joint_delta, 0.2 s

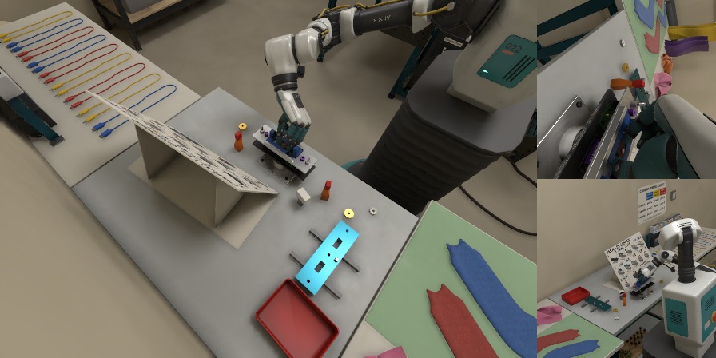R joints 18 62 115 92 -70 -77, 501 -334 95, 55 -1 -84, 1 100 0, 8, tips 15 30 124, 15 62 126, 6 44 74, -10 40 66, -21 39 60. Torso joints 249. Base. Camera 857 -106 630, -39 -31 -87, -65 76 2

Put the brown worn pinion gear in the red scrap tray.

R501496499497497499492t501506498i501494498m500500498r500500497l501500498 B500500500
